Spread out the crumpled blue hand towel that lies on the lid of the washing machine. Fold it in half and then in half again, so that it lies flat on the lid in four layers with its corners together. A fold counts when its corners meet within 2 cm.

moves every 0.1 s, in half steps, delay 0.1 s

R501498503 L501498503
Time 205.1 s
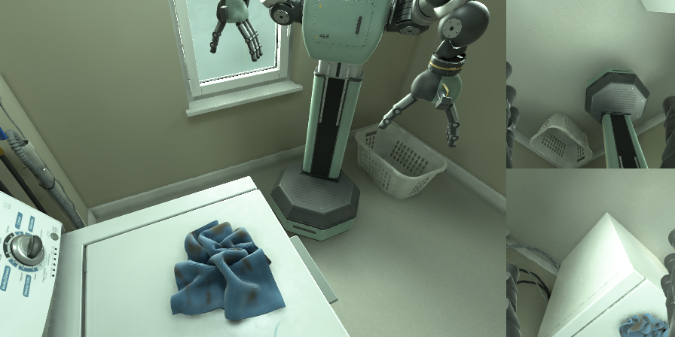C542 R483581474499600501593501463126t500425645i523574647m500574647r477574647e475509548 L595600391500600500407500538126t500576645i523426647m500426647r477426647e638524453

Ri500503499r500503499
Ri500511495r500511495
Ri500517491r500517491
Ri500519489r500519489
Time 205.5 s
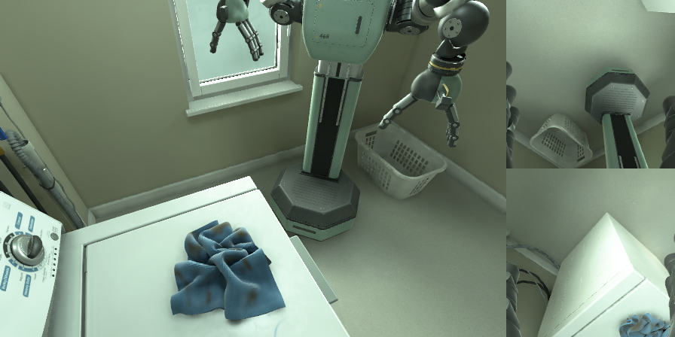C542 R482581474500600501593501463126t500425645i523583643m500574647r477583643e475509548 L595600391500600500407500538126t500576645i523426647m500426647r477426647e638524453

Ri500516489r500516489
Ri500512491r500512491
Ri500508493r500508493
Ri500505496r500505496
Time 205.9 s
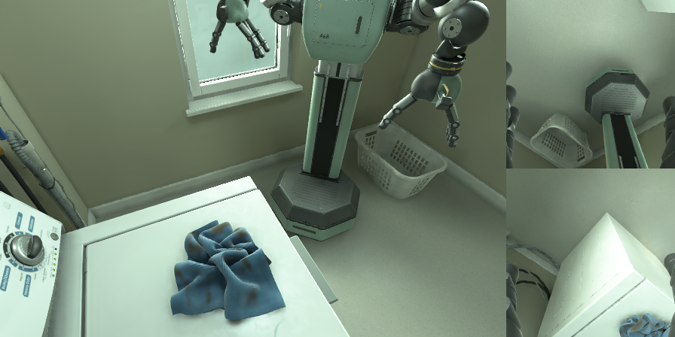C542 R482581474499600501593501463126t500424645i523600631m500574647r477600631e475509548 L595600391500600500407500538126t500576645i523426647m500426647r477426647e638524453

Rt500497498i500502499m500499500r500502499
Rt500499498i500502498m500497500r500502498
Rt500504501m500482505
Rt500521507i500501498m500481505r500501498
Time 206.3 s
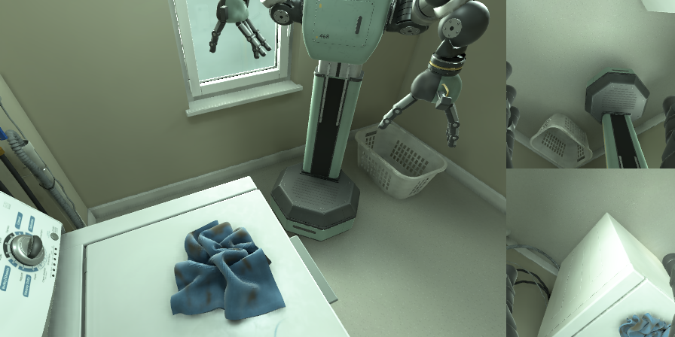C542 R482581474499600501593501463126t500424644i523601630m500568648r477601630e475509548 L595600391500600500407500538126t500576645i523426647m500426647r477426647e638524453

Rt500523507i500504496m500481504r500504496
Rt500519505m500482502
Rt500513502i500505495m500486501r500505495
Rt500509501m500489500
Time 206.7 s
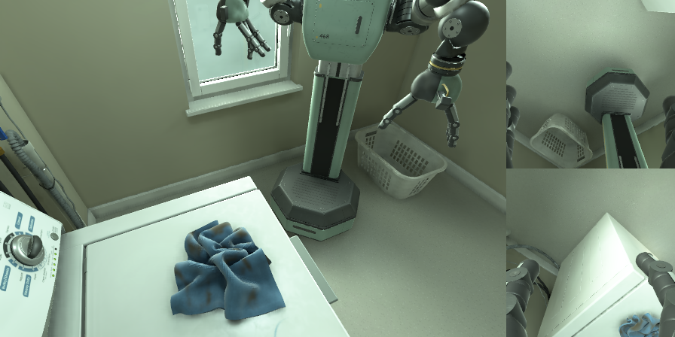C542 R482581474499600501593501463081t500445651i523602630m500545652r477602630e475509548 L595600391500600500407500538126t500576645i523426647m500426647r477426647e638524453

Rt500509500m500492499
Rt500509499m500494498
Rt500510498m500494498
Rt500511498m500494498
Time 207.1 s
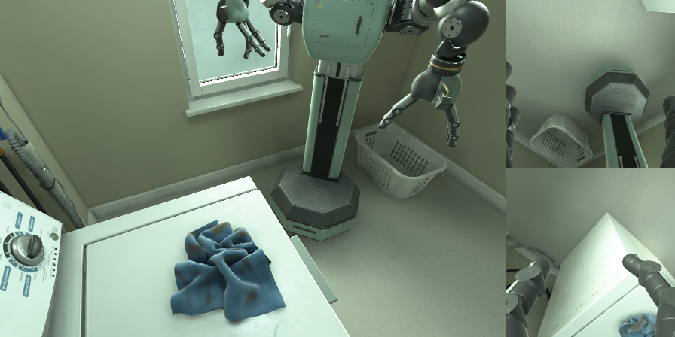C542 R482581474499600501593501463062t500456650i523602630m500535651r477602630e475509548 L595600391500600500407500538126t500576645i523426647m500426647r477426647e638524453

Rt500512497m500494498
Rt500512496m500494498
Rt500510496m500495497
Rm500496498
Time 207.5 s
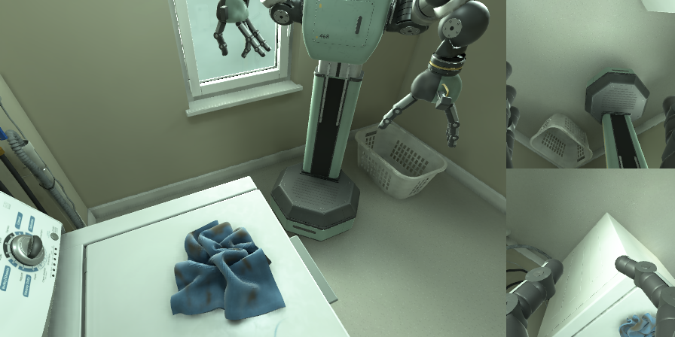C542 R482581474499600501593501463041t500469646i523602630m500528648r477602630e475509548 L595600391500600500407500538126t500576645i523426647m500426647r477426647e638524453

R502498505
hold
R503498503
hold
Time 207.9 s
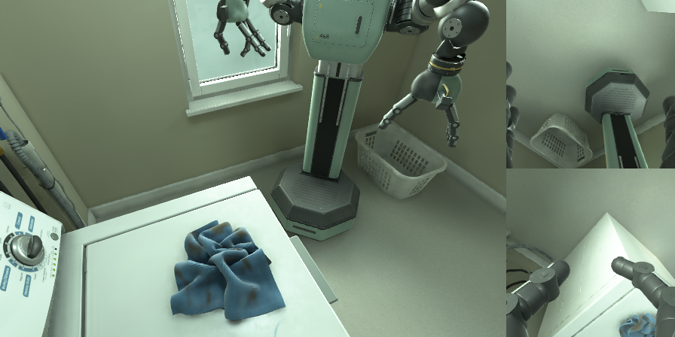C542 R483581474499600501593501462036t500472645i523602630m500526647r477602630e475509549 L595600391500600500407500538126t500576645i523426647m500426647r477426647e638524453

hold
hold
R499498504
R495496507498502499500
R492492510498504499500
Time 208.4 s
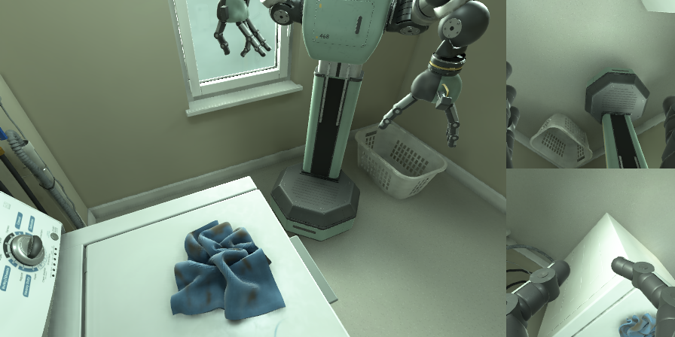C542 R482581474500600501593501462036t500472645i523602630m500526647r477602630e475509549 L595600391500600500407500538126t500576645i523426647m500426647r477426647e638524453

R488488515496506499500
R483486517495510496500
R479484522495512496500e493500525
R476484525495512496500e495498532
